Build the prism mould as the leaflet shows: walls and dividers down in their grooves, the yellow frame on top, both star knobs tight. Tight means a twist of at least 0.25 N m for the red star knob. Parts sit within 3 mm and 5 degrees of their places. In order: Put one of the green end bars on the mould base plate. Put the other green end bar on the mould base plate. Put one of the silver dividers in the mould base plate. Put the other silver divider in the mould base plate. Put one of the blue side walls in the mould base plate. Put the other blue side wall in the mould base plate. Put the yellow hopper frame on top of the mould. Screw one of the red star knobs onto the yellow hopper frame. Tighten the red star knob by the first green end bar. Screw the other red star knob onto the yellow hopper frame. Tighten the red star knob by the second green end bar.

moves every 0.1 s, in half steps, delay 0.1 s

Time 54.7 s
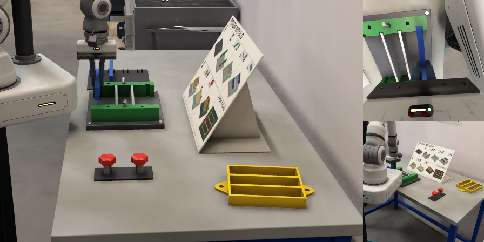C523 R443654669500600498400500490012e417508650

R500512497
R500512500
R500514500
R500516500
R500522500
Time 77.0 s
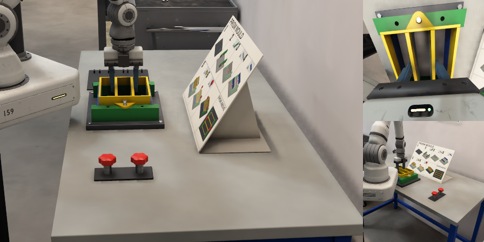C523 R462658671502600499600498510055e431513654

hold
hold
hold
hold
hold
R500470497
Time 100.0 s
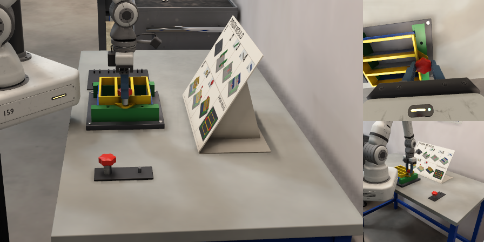C523 R465652646501600500497500400039e429507637

R500500500497618500500
R500500500497618502500
R500500500497618502500
R500500500497618502500
R500500500497618502500
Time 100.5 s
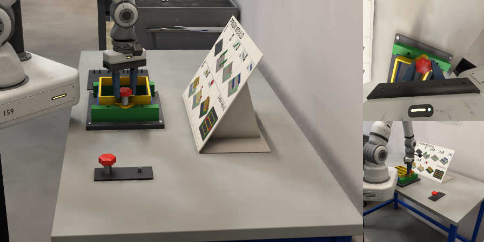C523 R465652646500600500410500457039e429507636

R500500500498618501500
R500500500498618501500
R500500500498610501500
R500500500498570501500
R500500500500526503500
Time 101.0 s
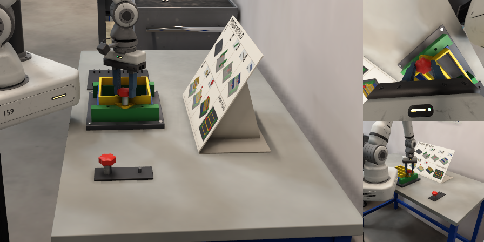C523 R465652646500600500418500558039e429507636

hold
hold
R500500500500500500513
hold
hold
hold
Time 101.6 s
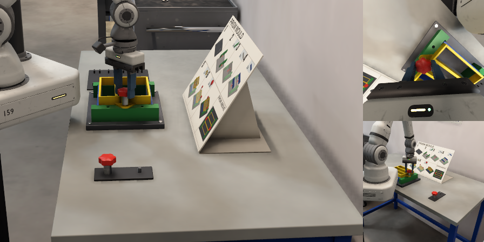C523 R465652646500600500426500567042e429507636

hold
hold
R500500500500492500500
R500500500501452502500
R500500500501408502500
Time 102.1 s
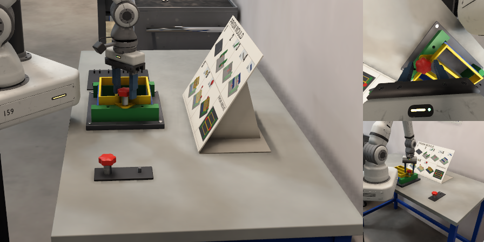C523 R465652646500600500422500562052e429507636

R499500498500386500500
R499500498500382500500
R500500500500382500500
R500500500501382502500
R500500500501382502500
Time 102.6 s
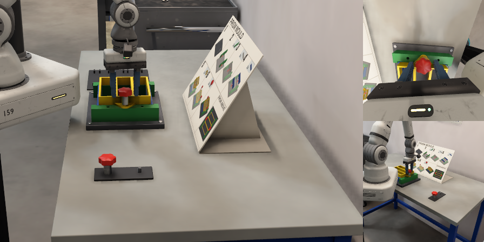C523 R465652645500600499407499463052e429507637

R500500500501382502500
R500500500500382500500
R500500500500382500500
R500498500501382502500
R500498500501382502500
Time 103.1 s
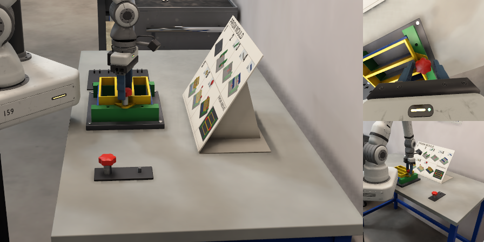C523 R465652646500600499490499401052e429507637

R500500500503384500500
R500500500503382500500
R500500500500382500500
R500500500500382500500
R500500500500382500500
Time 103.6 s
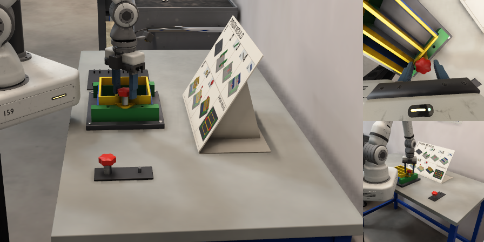C523 R465652646501600500583499444052e429507637

R500498500500382500500
R500498500501382502500
R500500500503382500500
R500500500503382500500
R500500500500382500500
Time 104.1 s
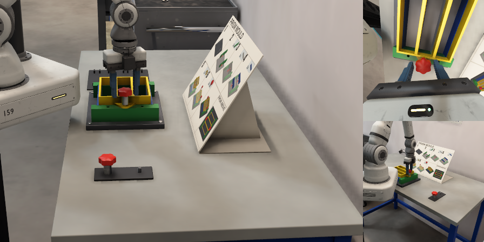C523 R465652645500600501588499548052e429507636

R500500503500382500500
R498500501500390500500
R499500498502430499500
hold
R500498500500496500500
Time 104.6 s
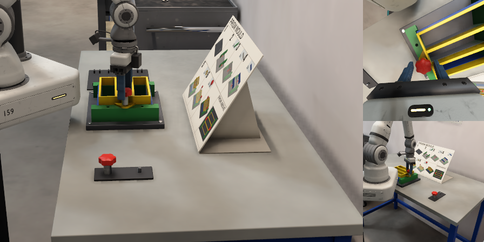C523 R464652646500600501521499598052e429507636

hold
hold
R500500500500502500460
R500500500500500500460
R500500500500500500460
R500500500500500500460
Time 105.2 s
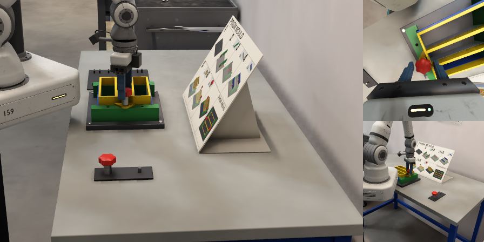C523 R465652646500600501521499598046e429507636

R500500500500500500460
R500500500500500500490
R500500500500508500490
R500500500500548500490
R500502500500592500500
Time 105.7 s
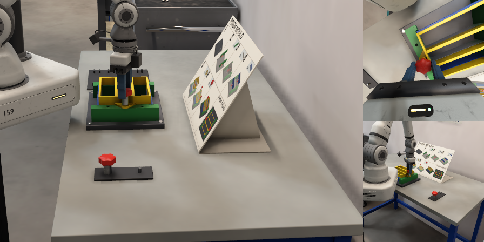C523 R464652646500600501527499596039e429507636

R500502500500614500500
R500502500500618500500
R500502500498618501500
R500502500497618500500
R500502500497618500500
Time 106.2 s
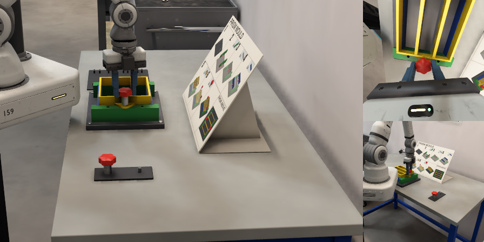C523 R465652646501600501597499525039e429507636

R500502500498618501500
R500502500498618501500
R500502500498618501500
R500502500497618500500
R499502498497618500500
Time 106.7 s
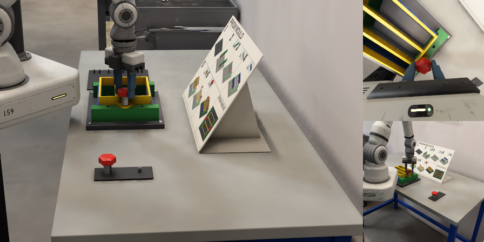C523 R465652646501600500567500426039e429507637

R499502498497620500500
R499502498497620500500
R499502498497618500500
R499502498497618500500
R499502498497618500500
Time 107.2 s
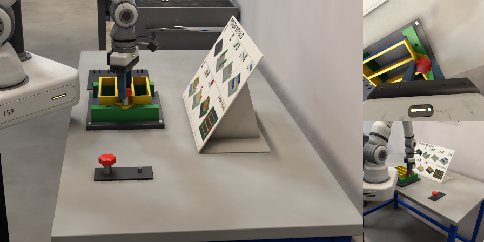C523 R465652646500600500465500406039e429507637

R500502500497618502500
R500502500497618502500
R500500500497618502500
R500500500497618502500
R500500500498618501500
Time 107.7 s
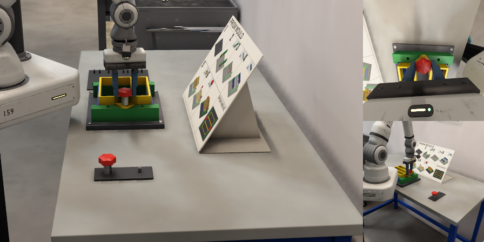C523 R465652646500600500401500488039e429507637

R498500501498618501500
R500500500498610501500
R500500500498570501500
R500500500500528503500
hold
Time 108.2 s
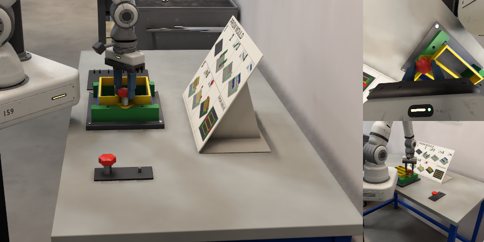C523 R464652646500600500426500567039e430508636

hold
R500500500500498500513
hold
hold
hold
hold
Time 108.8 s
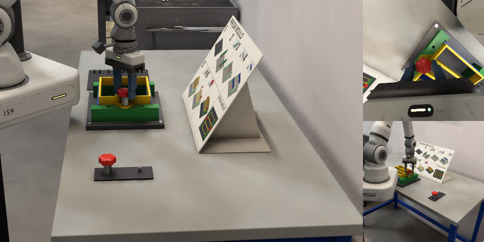C523 R465652646500600500426500567048e430508637

hold
R500500500501492502500
R500500500501452502500
R500500500500408500500
R498500501500386500500
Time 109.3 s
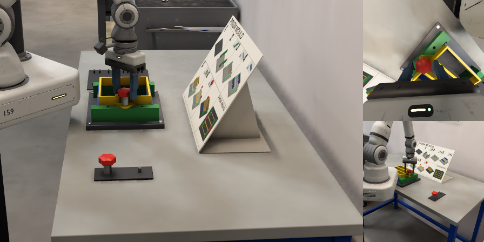C523 R465652645499600501417499556052e430508636

R498500501500382500500
R500500500501382502500
R500500497501382502500
R500500497500382500500
R500500500502382499500
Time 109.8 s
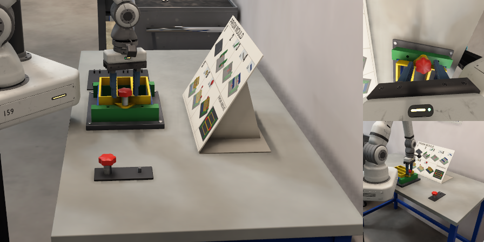C523 R465653646499600499411499454052e430508637

R498500501501384502500
R500500500501384502500
R502498499501382502500
R500498500500382500500
R500500500500382500500
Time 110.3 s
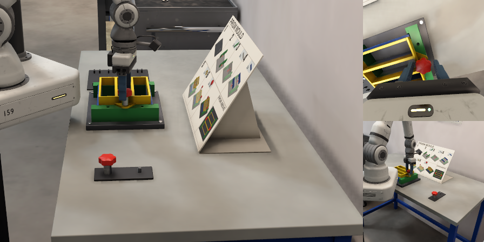C523 R465653645500600499500499400052e430508637

R500500500501382502500
R501500502501382502500
R500500500502382499500
R500500500502382499500
R500498500500382500500
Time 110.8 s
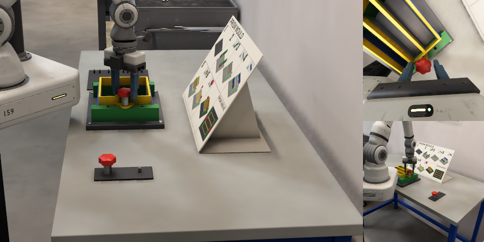C523 R465653646501600500589499454052e429507637

R500500500501382502500
R500500500501382502500
R500500500500382500500
R500498500502382499500
R498500501503382500500
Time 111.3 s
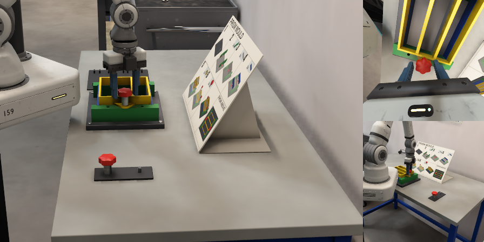C523 R465653646500600500582500557052e430508637

R500500500501390502500
R500500500500430500500
R500500500500474500500
hold
hold
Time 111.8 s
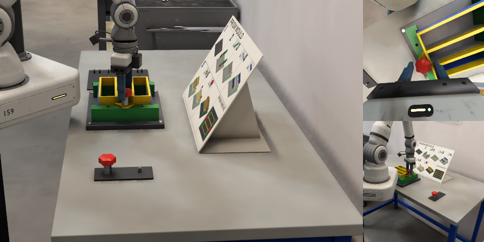C523 R465652646500600501521499598052e430508636

R500500500500500500460
R498498501500500500460
R498498501500500500460
R500500500500500500460
R500500500500508500500
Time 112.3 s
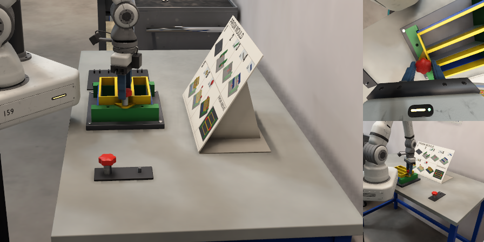C523 R464652646500600501521499598039e430508636

R500500500500548500500
R500500500499592498500
R500500500499612498500
R500500500499616498500
R500500500497616500500
